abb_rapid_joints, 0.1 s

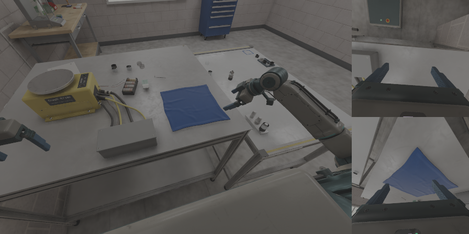R joints 8 61 116 69 -76 -22, 543 -422 1026, 49 27 -83, -68 72 -16, 110. L joints -26 143 123 123 -40 31, 450 378 1091, 0 0 -100, 0 100 0, 110. Torso joints 783. Camera 128 -22 1490, 62 -18 -76, -28 -96 0
T_ROB_R: MoveAbsJ [8.2,60.5,115.5,69.5,-76.1,-22.3], vmax, fine, tool0;
T_ROB_R: g_MoveTo 110.0;
T_ROB_L: MoveAbsJ [-26.2,142.8,123.4,123.0,-40.3,31.0], vmax, fine, tool0;
T_ROB_L: g_MoveTo 110.0;
Set_torso [783.4];

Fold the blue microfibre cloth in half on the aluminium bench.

T_ROB_R: MoveAbsJ [10.0,57.3,113.7,69.6,-86.1,-22.0], vmax, fine, tool0;
